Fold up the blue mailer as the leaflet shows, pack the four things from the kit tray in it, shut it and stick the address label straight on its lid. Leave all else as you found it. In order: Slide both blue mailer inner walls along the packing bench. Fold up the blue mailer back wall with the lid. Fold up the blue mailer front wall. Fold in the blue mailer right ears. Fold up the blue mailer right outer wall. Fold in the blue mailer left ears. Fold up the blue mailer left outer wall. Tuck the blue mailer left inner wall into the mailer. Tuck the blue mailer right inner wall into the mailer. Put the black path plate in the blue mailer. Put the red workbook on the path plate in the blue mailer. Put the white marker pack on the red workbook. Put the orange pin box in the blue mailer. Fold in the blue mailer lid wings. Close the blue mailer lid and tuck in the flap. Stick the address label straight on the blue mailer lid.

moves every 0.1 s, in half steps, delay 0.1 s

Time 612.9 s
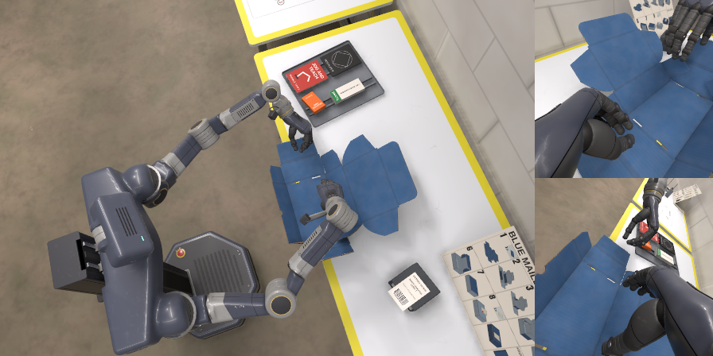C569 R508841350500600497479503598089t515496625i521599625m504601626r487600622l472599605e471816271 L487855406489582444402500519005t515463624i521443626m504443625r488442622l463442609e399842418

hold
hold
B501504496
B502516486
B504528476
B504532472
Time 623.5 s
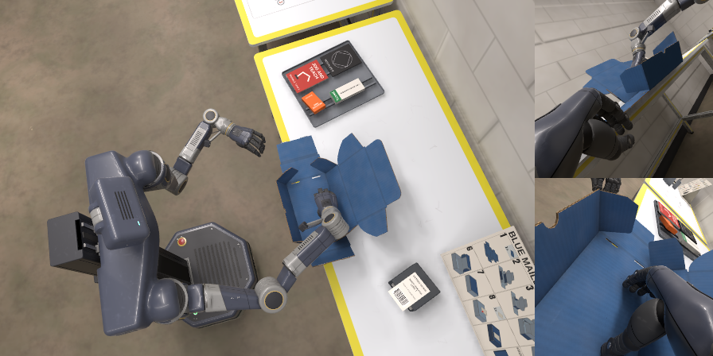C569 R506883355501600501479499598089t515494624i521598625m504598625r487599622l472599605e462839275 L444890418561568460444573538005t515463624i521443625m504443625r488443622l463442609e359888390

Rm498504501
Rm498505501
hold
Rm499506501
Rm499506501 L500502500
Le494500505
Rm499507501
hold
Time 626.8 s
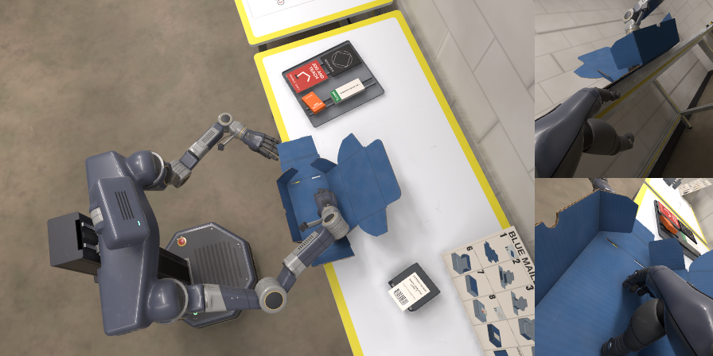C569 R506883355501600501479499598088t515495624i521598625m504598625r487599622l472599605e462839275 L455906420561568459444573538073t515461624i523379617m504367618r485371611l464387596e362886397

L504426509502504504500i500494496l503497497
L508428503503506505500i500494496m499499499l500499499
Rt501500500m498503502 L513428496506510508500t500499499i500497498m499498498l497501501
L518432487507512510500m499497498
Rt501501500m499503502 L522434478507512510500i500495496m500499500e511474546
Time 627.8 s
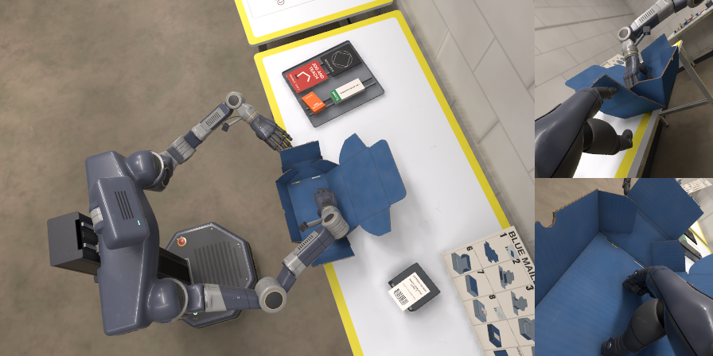C569 R506883355501600501479499598087t516496624i521598625m504598625r487599622l472599605e462839275 L466869412538583460444555561073t516456621i524370611m504367617r485371611l464385594e374870422

Rm499507501 L550468457508526507500i501495495
L554478456507526505500i500496496
Rm498507500 L555486457506526504500i499497497
Rm498508500 L537494471504518503500i499497497e550464507
hold
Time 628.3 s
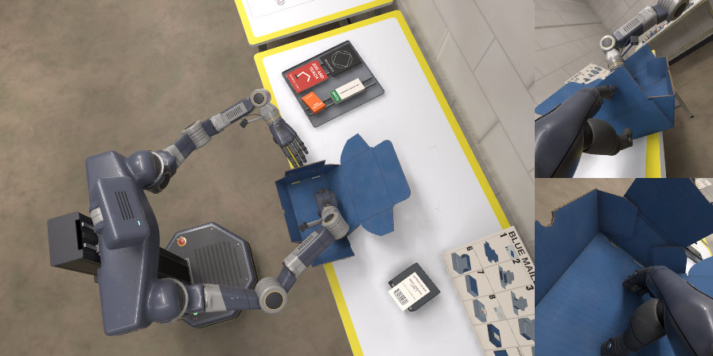C569 R506883355501600501479499598089t515495624i521598625m504598625r487599622l472599605e462839275 L478863402523588459456547576072t517455621i525368609m504367618r485371611l464385594e390859427

Rt499500500m498506501 L486508525499488498500m499498499
Rt499501500m498504501 L463518556496472497500m498497499
Rm498503502 L454524569496462497500m498498499
Rm498501502 L456526569498458496500m499500500
L459532553500454500500i500497497m501501500e424546473
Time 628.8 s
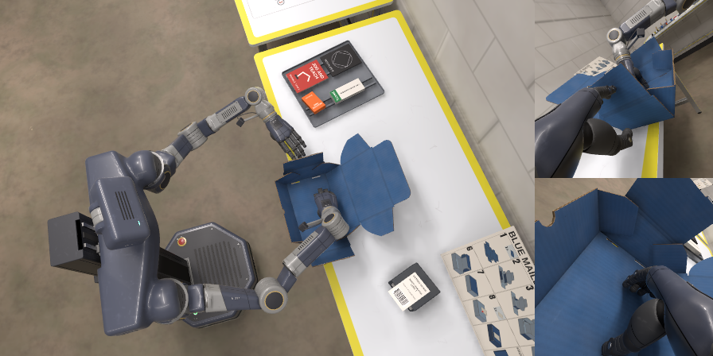C569 R506883355501600501479499598088t515495624i521598625m504598625r487599622l472599605e462839275 L474866410531587462446549568073t517455621i524368609m503365617r485371611l464385594e381864426

Rm499501502 L464540536502452504500m501502501
Rt500499500m500502502 L469542527502450504500
Rm501503502 L473540522502448504500m501501500
Rm501504502 L482526513504466503500
Rm501505501 L493510504503488501500
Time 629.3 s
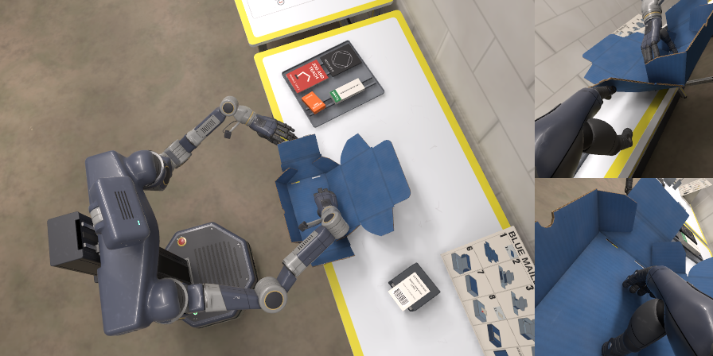C569 R506883355501600501479499598088t514495624i521598625m504597625r487599622l472599605e462839275 L465876422543588480420548536072t517455621i524368609m504367618r485371611l464385594e363878412

Rm501505501
Rm500506501
R496516496m499506501
R496480496m498506501 L500500500
R498434496m497506500 L499502503
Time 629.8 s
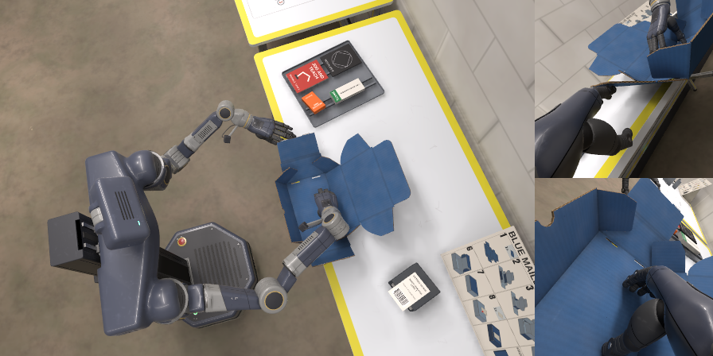C569 R506883355501600500479500598090t514495624i521598625m504600626r487599622l472599605e462839274 L464878423544588484418547532072t517455621i524368609m504367617r485371611l464385594e362880410

R509404482497500495500m499499499e513450487 L497502504
R519404457502502486500m501496499e514456460 L495502503
R534426432505502479500m502495500 L496502500
R543450416507502474500m501497500 L498504501
R549462409506504472500 L499504503
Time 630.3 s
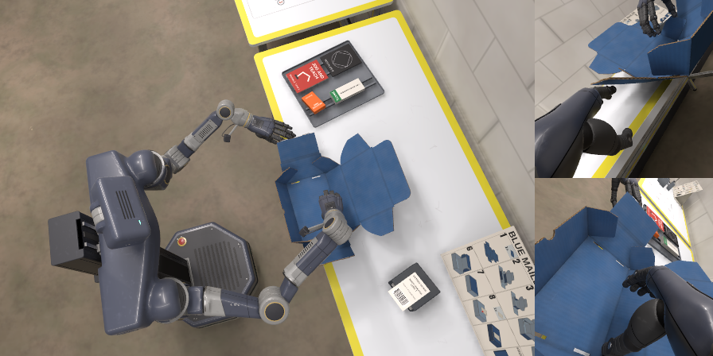C569 R512861344513599501481501598089t514494624i521598625m504600625r487599622l472599605e464830266 L464879424544588483418547532072t517455621i524368609m504367617r485371611l464385594e361880410

R546464413507504474500e491498431 L499504503
R530476443505502482500
R509490478503500492500 L497500499
hold
R498500501
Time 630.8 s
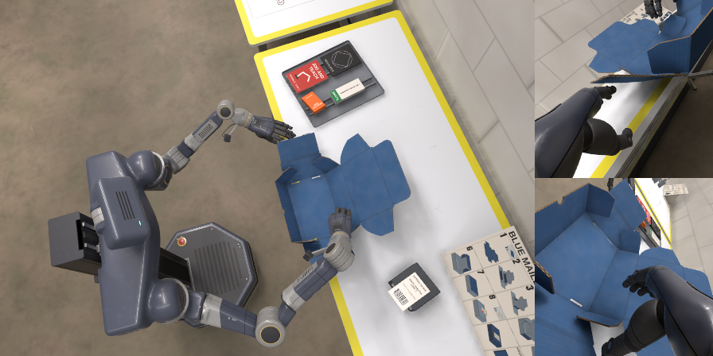C569 R521855329529595505483500599089t514494624i521598625m504599625r487599622l472599605e462831251 L464879425544588484418547532072t517455621i524368609m504367617r485371611l464385594e361880410

hold
hold
L496498497
L496496497
hold
Li500497497
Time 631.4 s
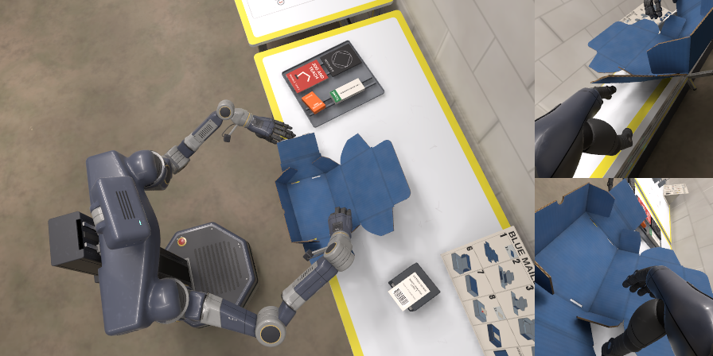C569 R521855329529596505483500599089t514494624i521598625m504599625r487599622l472599605e462831251 L464879424544588484418547532072t517455621i524368609m504367617r485371611l464385594e361880409

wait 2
Rt501512500i500493501m500488500r500490500l501490504
Rt500517500i500488501m500485500r500485501l498493503
Rt500516500i500489501m500486500r500486500l498495502
Ri500492500m500492500r500491500l499497501
Ri500494499l501497501
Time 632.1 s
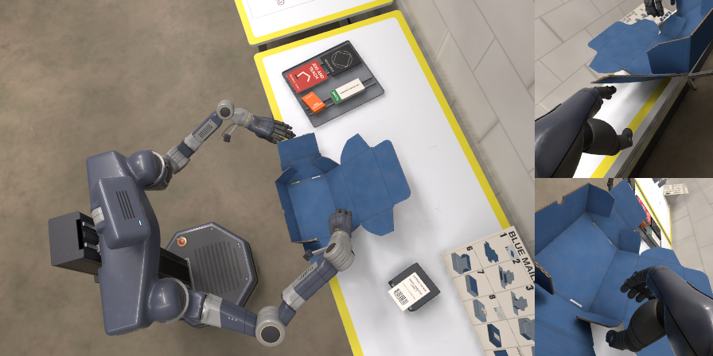C569 R521855329529596505483500599057t515512625i521586626m504582625r487583622l470591608e462831251 L464879424544588484418547532072t517455621i523368609m504367617r485371611l464385594e361880410

Ri500495499l501497501
hold
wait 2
Lt499514502i499510507m500515507r502514508l502504504
Lt500518503i499511508l503504504
Lt501528505i499511507m500515506r502515507l503504503
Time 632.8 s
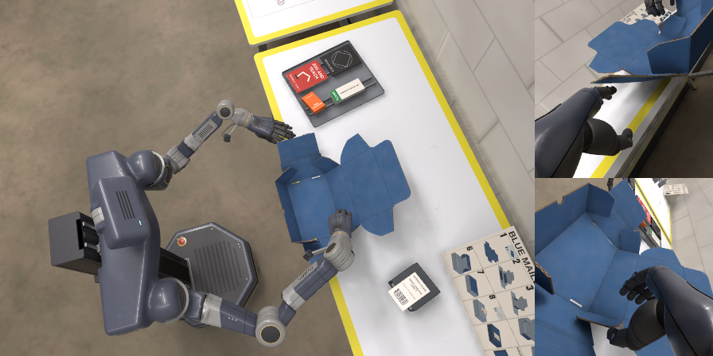C569 R521855329529596505483500599052t515513625i521581625m504581625r487581622l471588609e462831251 L464879424544588484418547532072t516458621i523371612m504371619r486375614l464386595e361880410

Lt500538502i499511506m500511503r501511504l502507505
Lt499533500m500508501l501507504
Lt499523498i499508504m500507500
Lt499512498i499507503m500505500l500503502
Lt499507498l501504502
